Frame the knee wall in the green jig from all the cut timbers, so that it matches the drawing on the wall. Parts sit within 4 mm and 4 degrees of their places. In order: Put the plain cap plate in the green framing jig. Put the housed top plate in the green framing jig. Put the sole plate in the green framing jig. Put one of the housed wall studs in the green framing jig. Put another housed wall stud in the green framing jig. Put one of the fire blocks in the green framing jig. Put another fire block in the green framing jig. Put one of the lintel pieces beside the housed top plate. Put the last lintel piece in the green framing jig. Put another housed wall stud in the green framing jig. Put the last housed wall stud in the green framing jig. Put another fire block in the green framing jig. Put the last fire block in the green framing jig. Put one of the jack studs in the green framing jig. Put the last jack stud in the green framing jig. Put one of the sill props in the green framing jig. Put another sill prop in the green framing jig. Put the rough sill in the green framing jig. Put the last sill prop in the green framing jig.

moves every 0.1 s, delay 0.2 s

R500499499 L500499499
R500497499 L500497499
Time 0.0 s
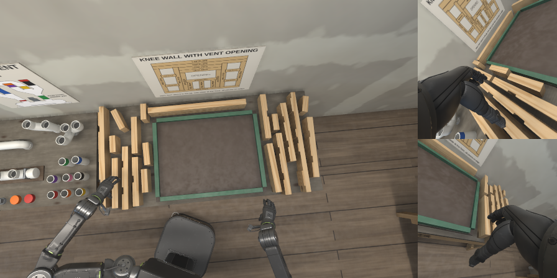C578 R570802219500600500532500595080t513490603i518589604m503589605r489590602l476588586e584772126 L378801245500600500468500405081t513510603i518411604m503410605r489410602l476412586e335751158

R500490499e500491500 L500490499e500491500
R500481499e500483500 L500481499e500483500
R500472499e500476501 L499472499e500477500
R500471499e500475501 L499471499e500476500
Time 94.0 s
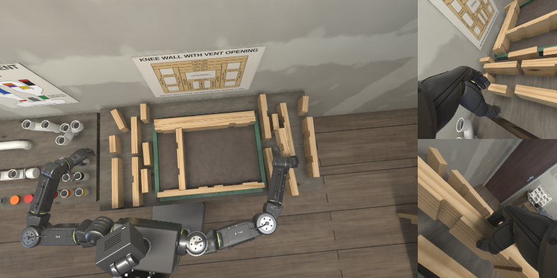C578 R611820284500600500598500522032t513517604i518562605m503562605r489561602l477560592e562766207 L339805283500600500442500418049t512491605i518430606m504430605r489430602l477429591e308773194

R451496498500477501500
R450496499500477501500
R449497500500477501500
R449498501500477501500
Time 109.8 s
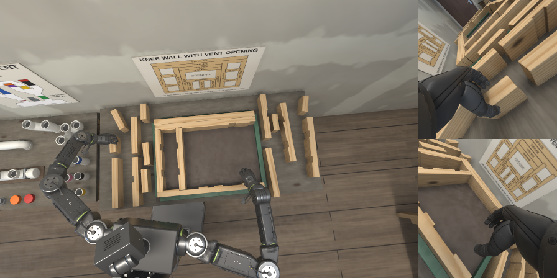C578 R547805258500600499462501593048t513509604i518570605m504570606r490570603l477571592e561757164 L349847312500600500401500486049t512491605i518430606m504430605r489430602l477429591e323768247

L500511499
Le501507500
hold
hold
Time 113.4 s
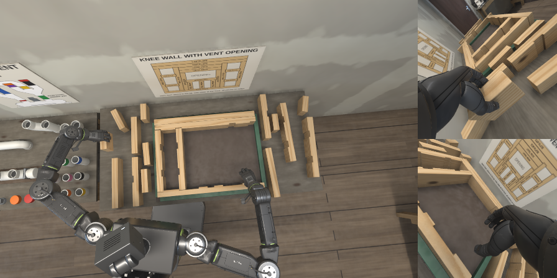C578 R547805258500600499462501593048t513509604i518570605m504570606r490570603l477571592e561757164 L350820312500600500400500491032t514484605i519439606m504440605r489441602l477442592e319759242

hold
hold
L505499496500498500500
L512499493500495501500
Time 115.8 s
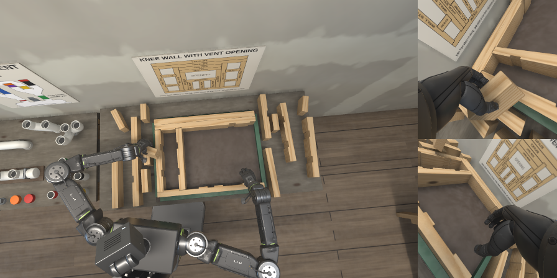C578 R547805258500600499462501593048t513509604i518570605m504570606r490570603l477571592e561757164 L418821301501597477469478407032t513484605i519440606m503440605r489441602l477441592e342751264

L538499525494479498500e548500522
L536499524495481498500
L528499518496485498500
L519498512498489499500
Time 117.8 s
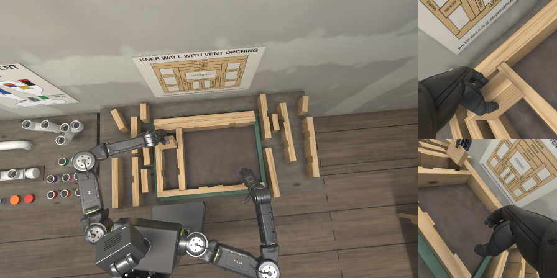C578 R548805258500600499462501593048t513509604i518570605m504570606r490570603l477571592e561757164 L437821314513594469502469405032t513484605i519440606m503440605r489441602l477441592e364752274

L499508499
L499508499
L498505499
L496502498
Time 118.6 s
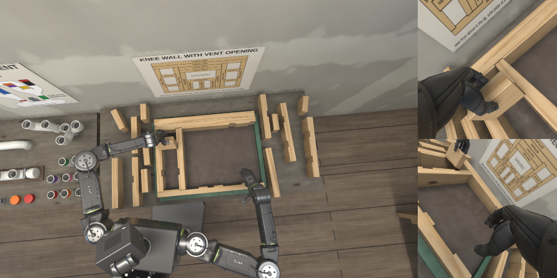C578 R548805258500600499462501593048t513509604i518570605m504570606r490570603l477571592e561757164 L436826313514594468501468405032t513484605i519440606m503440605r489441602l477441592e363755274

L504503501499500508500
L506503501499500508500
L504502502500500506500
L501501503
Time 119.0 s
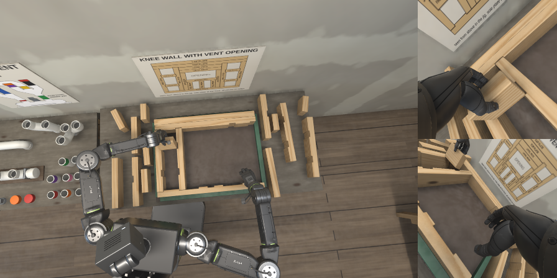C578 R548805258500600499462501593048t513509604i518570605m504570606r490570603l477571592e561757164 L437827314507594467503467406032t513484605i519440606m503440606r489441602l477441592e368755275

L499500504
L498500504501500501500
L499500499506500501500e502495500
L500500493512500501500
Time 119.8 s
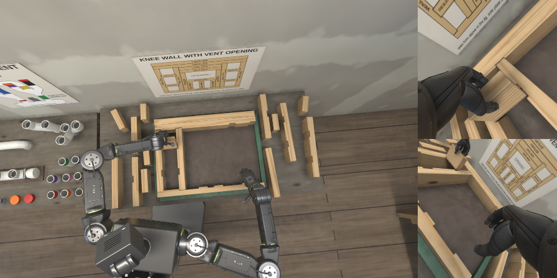C578 R548805258500600499462501593048t513509604i518570605m504570606r490570603l477571592e561757164 L438828313502598480505480402032t513485604i519440606m503440606r489441602l477441592e370753275

L500502490512500501500
L499501494507500500500
L499500498
hold
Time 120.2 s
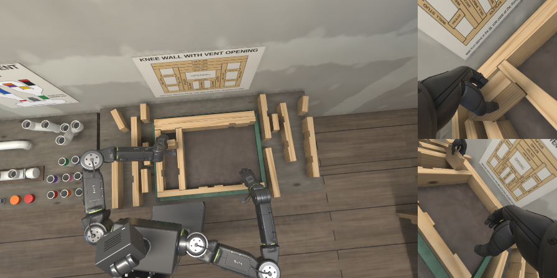C578 R548805258500600499462501593048t513509604i518570605m504570606r490570603l477571592e561757164 L438829310500600497505497400032t513485604i518440606m503440606r489441602l477441592e371752275

hold
L500505498500500502500e507499501
L500511497500500504500
L500518497
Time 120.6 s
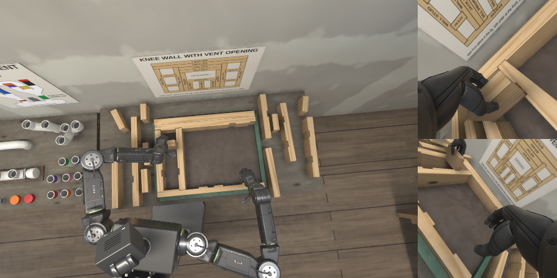C578 R548805258500600499462501593048t513509604i518570605m504570606r490570603l477571592e561757164 L438830310500600498504498400032t513485604i518440606m503440606r489441602l477441592e371753275

L500522498
L499524498
L499525498
L499525498
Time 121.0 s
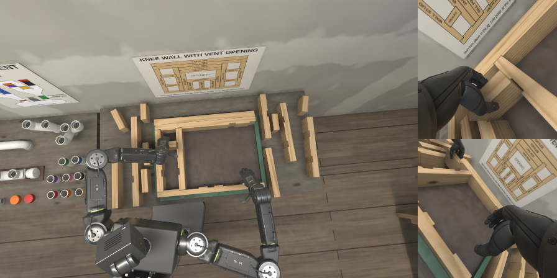C578 R548805258500600499462501593048t513509604i518570605m504570606r490570603l477571592e561757164 L439836309497600498504498400032t513485604i518440606m503440606r489441602l477442592e374755276

L500524499e509514501
L500518499
L500511499
L499507499
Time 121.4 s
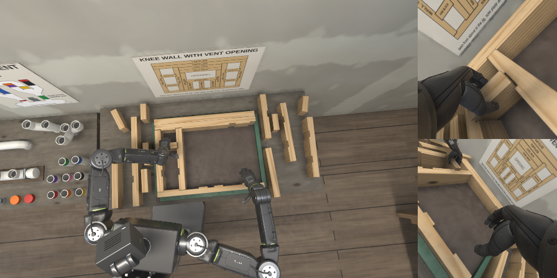C578 R548805258500600499462501593048t513509604i518570605m504570606r490570603l477571592e561757164 L439846309497600498504498400032t513485604i518440606m503440606r489441602l477442592e377762277

L499506499
hold
hold
hold
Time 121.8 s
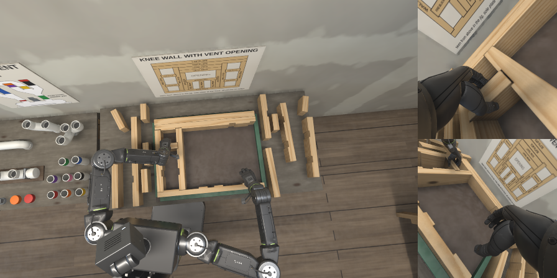C578 R548805258500600499462501593048t513509604i518570605m504570606r490570603l477571592e561757164 L439848309497600498504498400032t513485604i518440606m503440606r489441602l477442592e377763277

L499499499499499500500
hold
hold
L499499499500500500500
Lt500479495i500511497m500505498r500503499l500501500
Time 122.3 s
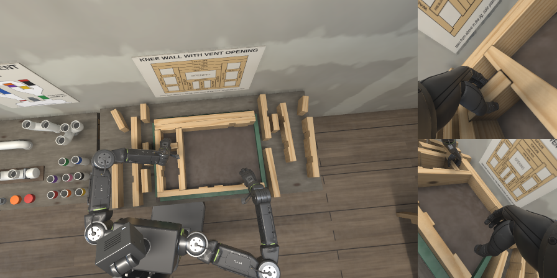C578 R548805258500600499462501593048t513509604i518570605m504570606r490570603l477571592e561757164 L439848309497600497505498400032t513485604i518440606m503440606r489441602l477442592e377763277

Lt501500500i500501500m500501500r500501500l500500501
Lt500501500i500499500m500499500r500499500l500499500
Lt500501500i500498500m500498500r500498500l500498500
Lt500501500i500498500m500497500r500497500l500497499
Li500497500m500497500r500497500l500496500
Lt500505499i500493499m500493499r500492500l500492500
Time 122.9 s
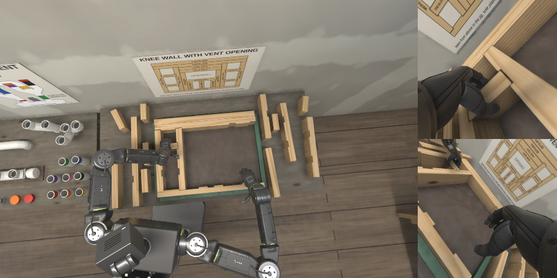C578 R548805258500600499462501593048t513509604i518570605m504570606r490570603l477571592e561757164 L439848309497600497505497400037t513488605i518438606m503438606r489439602l477440592e377763277

Li500493499m500492499r500492500l500490500
Lt500503500m500495500
hold
Lt500499500
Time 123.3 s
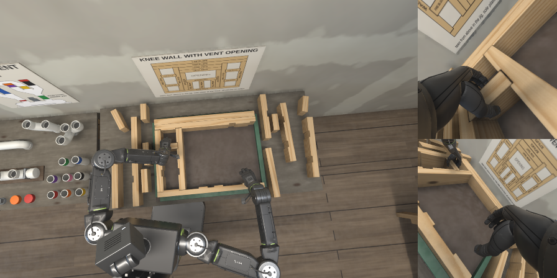C578 R548805258500600499462501593048t513509604i518570605m504570606r490570603l477571592e561757164 L439848309497600497505497400050t513492604i518430605m503430605r489431602l477429592e377763277

L498499499
L499495499
L499490499
L499485499
L499480499
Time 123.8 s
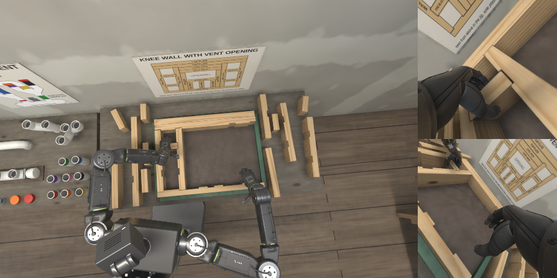C578 R548805258500600499462501593048t513509604i518570605m504570606r490570603l477571592e561757164 L439847309497600497505497400049t513491604i518430605m503430605r489430602l477429592e377763277

L499472498501500499500
L499462498502500498500e490475498
L499459498502500497500e489473497
L500465498502500498500
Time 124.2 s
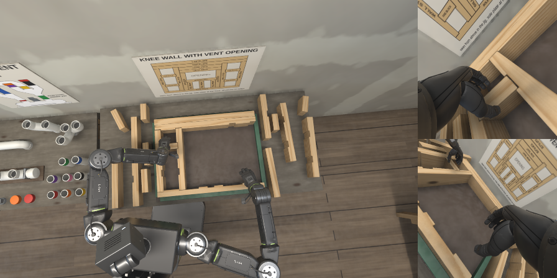C578 R548805258500600499462501593048t513509604i518570605m504570606r490570603l477571592e561757164 L439840309497600498505498400049t513491604i518430605m503430605r489430602l477429592e375759276

L500476498501500498500
hold
hold
hold
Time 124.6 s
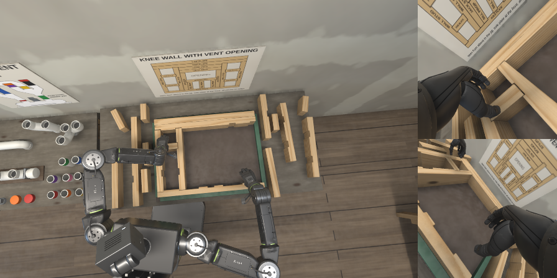C578 R548805258500600499462501593048t513509604i518570605m504570606r490570603l477571592e561758164 L439828309500600500505500400049t513491604i518430605m503430605r489430602l477429592e372751275

hold
B501501496
B504505485
B508511469
L498500501 B512516454
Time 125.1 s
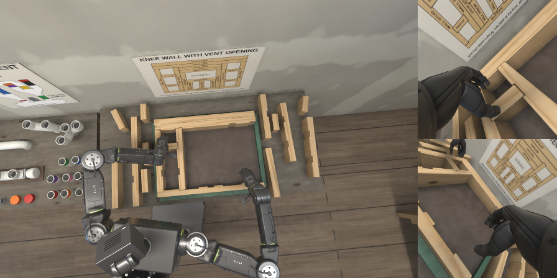C578 R548805258500600499462501593048t513509604i518570605m504570606r490570603l477571592e561758163 L440828309501600500504500400049t513491604i518430605m503430605r489430602l477429592e372751276

B515519443
B517521436
B518522432
B518522433
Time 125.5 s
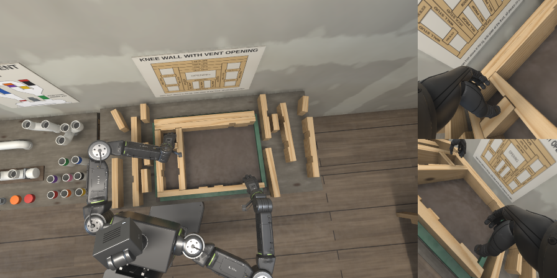C578 R552805246500600499477501597048t513509604i518570605m504570606r490570603l477571592e549758149 L453828313501600500489500401049t513491604i518430605m503430605r489430602l477429592e383751293

B516520439
B513517448
B510513461
B506508476
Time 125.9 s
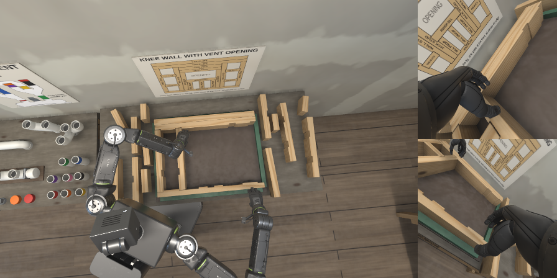C578 R556805231500600499497501600048t513509604i518570605m504570606r490570603l477571592e534758136 L472828316500600500470500405049t513491604i518430605m503430605r489430602l477429592e399751309

hold
hold
hold
hold
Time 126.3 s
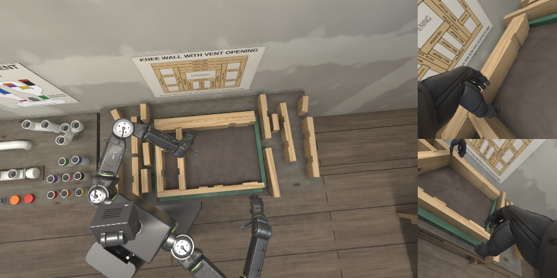C578 R556805225500600499503501600048t513509604i518570605m504570606r490570603l477571592e530758133 L477828316500600500464500407049t513491604i518430605m503430605r489430602l477429592e402751312

R498499501
hold
hold
hold
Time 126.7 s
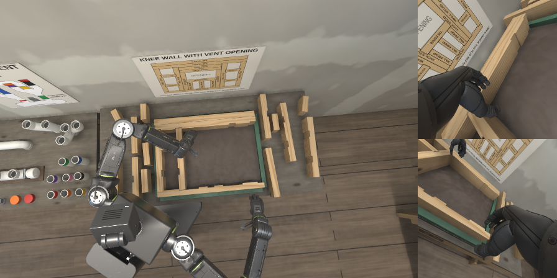C578 R556805225500600499503501600048t513509604i518570605m504570606r490570603l477571592e530758134 L477828315500600500464500407049t513491604i518430605m503430605r489430602l477429592e402751312

L496499506500501500500
L492499515500502500500
L485499531500503500500
L479500544500505500500
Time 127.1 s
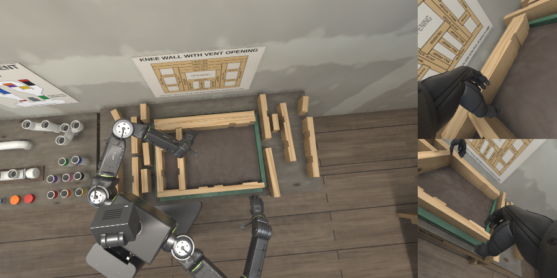C578 R556805225500600499503501600048t513509604i518570605m504570606r490570603l477571592e530758134 L477828316500600500463500407049t513491604i518430605m503430605r489430602l477429592e401751312

L475500554500506499500e467498505
L473500558500506499500
L473499561500506499500
L473499562501507500500
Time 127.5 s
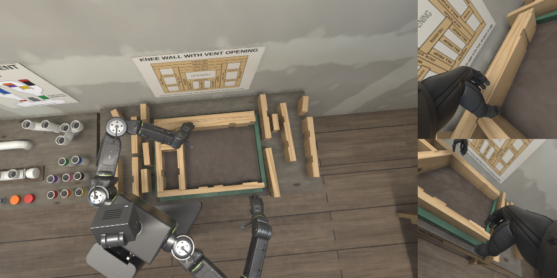C578 R556805226500600499503501600048t513509604i518570605m504570606r490570603l477571592e530758134 L470828332500600499458500409049t513491604i518430605m503430605r489430602l477429592e390751314

L473500560501508500500
L471500556501508500500
L468499549501509499500
L465498541501511499500
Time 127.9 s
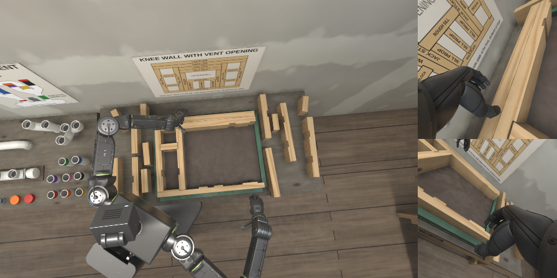C578 R556805225500600499503501600048t513509604i518570605m504570606r490570603l477571592e530758134 L461829353500600499450499413049t513491604i518430605m503430605r489430602l477429592e382753315

L461498532501513499500
L457499524501515500500
L454499515500517500500
L452500508500519500500
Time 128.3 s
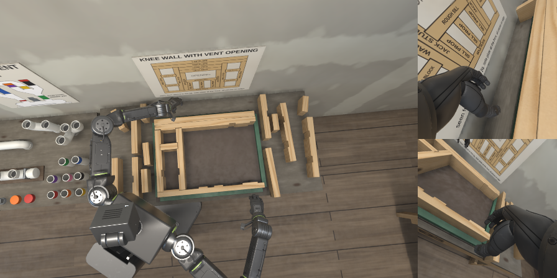C578 R556805225500600499503501600048t513509604i518570605m504570606r490570603l477571592e530758134 L449828367501600499439500421049t513491604i518430605m503430605r489430602l477429592e372755314

L450499501500521500500
L447499496501522500500
L446498492500523500500
L446499491500523500500
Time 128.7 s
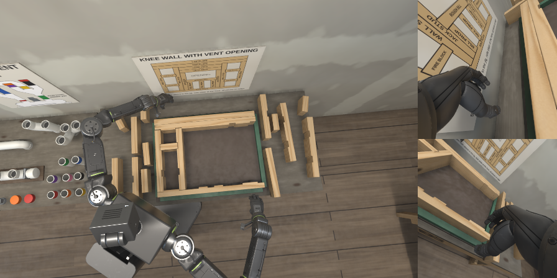C578 R556805226500600499503501600048t513509604i518570605m504570606r490570603l477571592e530758134 L435828370500600499424500434049t513491604i518430605m503430605r489430602l477429592e362758312

L446500492500523500500
L445501493500523500500
L446501493500523500500
L449502492499522500500
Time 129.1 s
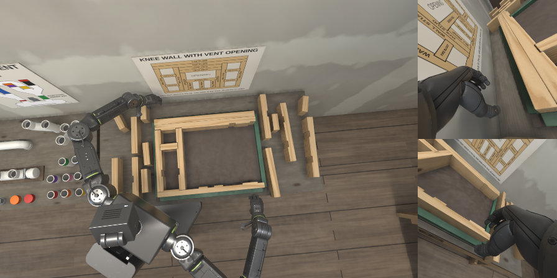C578 R556805226500600499503501600048t513509604i518570605m504570606r490570603l477571592e530758134 L416828368500600500410500457049t513491604i518430605m503430605r489430602l477429592e347762307

L457508492499519500500
L467515494499515500500
L479524495500510501500
L489529496e506507504
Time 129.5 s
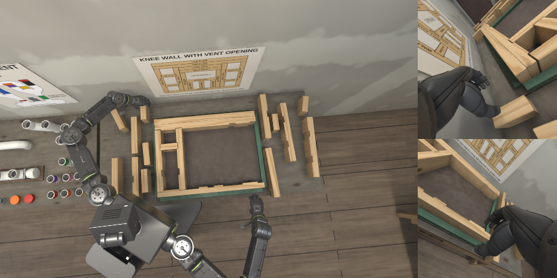C578 R556805226500600499503501600048t513509604i518570605m504570606r490570603l477571592e530758134 L397830365501600500401501484049t513491604i518430605m503430605r489430602l477429592e339766302

L496527497e507507504
L498520499
L499511499500500500500
hold
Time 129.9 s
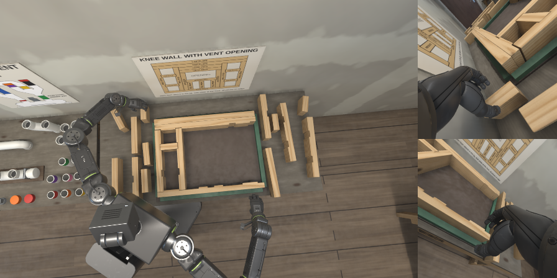C578 R556805226500600499503501600048t513509604i518570605m504570606r490570603l477571592e531758134 L393839364500600500400500490049t513491604i518430605m503430605r489430602l477429592e341769302

hold
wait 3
L501499499
hold
L501499498
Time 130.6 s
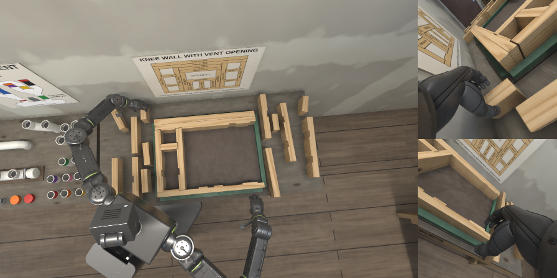C578 R556805226500600499503501600048t513509604i518570605m504570606r490570603l477571592e530758134 L393841364500600500400500490049t513491604i518430605m503430605r489430602l477429592e341770303

hold
hold
hold
L500502501
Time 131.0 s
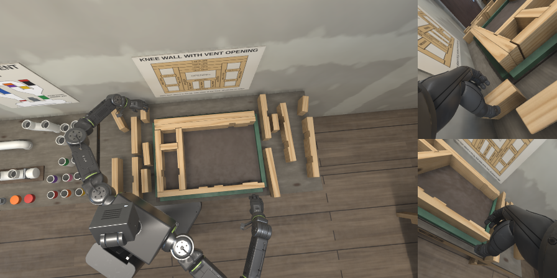C578 R556805226500600499503501600048t513509604i518570605m504570606r490570603l477571592e530758134 L394841364500600500400500490049t513491604i518430605m503430605r489430602l477429592e341770303

L501505502
L502510503
L503514503500501500500
L501519502
L500521501
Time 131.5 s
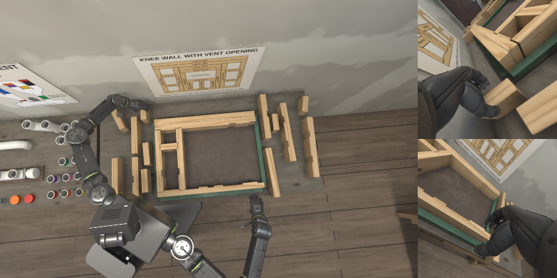C578 R556805226500600499503501600048t513509604i518570605m504570606r490570603l477571592e530758134 L394843365500600500400500490049t513491604i518430605m503430605r489430602l477429592e343771303

L500518500
L500513500
L500507500
hold
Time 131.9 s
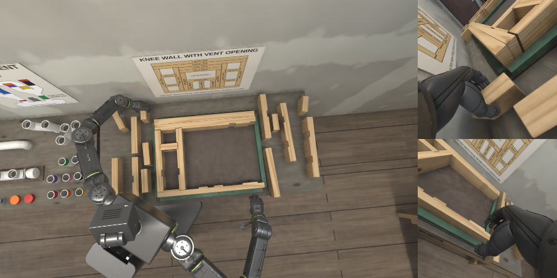C578 R556805226500600499503501600048t513509604i518570605m504570606r490570603l477571592e530758134 L394850366500600499400500491049t513491604i518430605m503430605r489430602l477429592e346775305

hold
hold
Lt500497500i500503500m500503499r500503500l500502500
L499499499t500494500i500506500m500505499r500505500l500505500
Lm500505500r500505500
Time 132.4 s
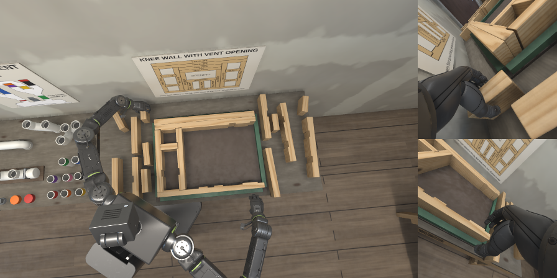C578 R556805226500600499503501600048t513509604i518570605m504570606r490570603l477571592e530758134 L395852366500600500400500491049t513491604i518430605m503430605r489430602l477429592e347776305

Lt499495500i500505500m500504500r500505500l500504500
Lt499496500i500505500m500504500r500505500l500504500
Lt500496500m500505500r500505500l500505500
Lt500501500i500499500r500501500l500504500
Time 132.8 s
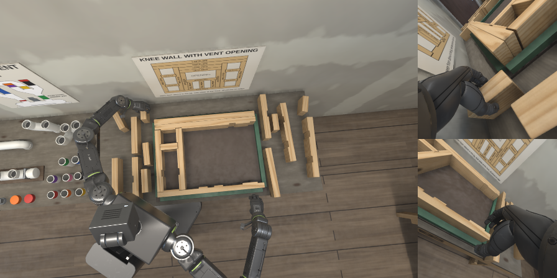C578 R556805226500600499503501600048t513509604i518570605m504570606r490570603l477571592e530758134 L394852366500600500400500491036t513485604i518437605m503436605r489437602l477435592e347776305

Lt500493500i500503500m500501500r500501500l500504500
Lt502478495i499511498m500503499r500503499
L499499499t503465488i499518495m500507497r501505499
Lt504463485i499519494m501509497r501506499l500502500
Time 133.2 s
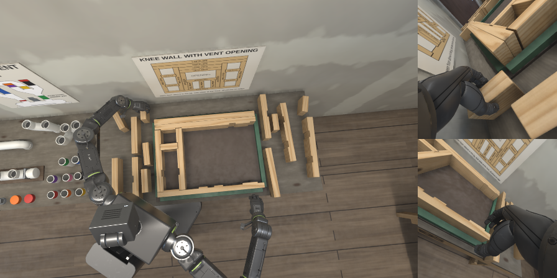C578 R556805226500600499503501600048t513509604i518570605m504570606r490570603l477571592e530758134 L394851366500600500400500491034t513484605i518438605m503438605r489438602l477439592e347776305

Lt503463485i500522494m501512497
L500498499i500522493l500502500
L499495499500501500500i500523493l500502500
L499489499500502500500r500506499
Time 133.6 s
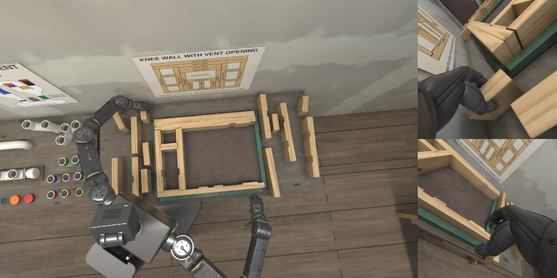C578 R556805226500600499503501600048t513509604i518570605m504570606r490570603l477571592e530758134 L394851366500600499400500491032t514483604i518438605m504439605r490439602l477440592e347775305

L499479499500504500500t501463484i499522493l501503500
L500468499500505500500
L500457499e491480498
L500449499e489477497
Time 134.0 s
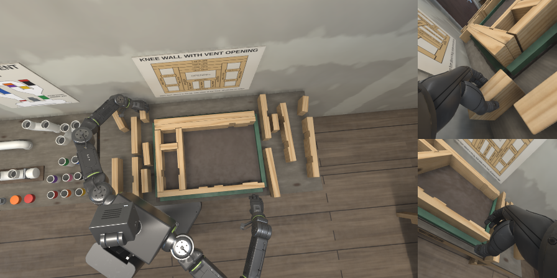C578 R556805226500600499503501600048t513509604i518570605m504570606r490570603l477571592e530758134 L394847366500600500400500494032t515483604i517438605m504439605r489440603l477441592e346774305

L499445499e489478497
L500446500e491480496
L500456499
L500469499t499463484
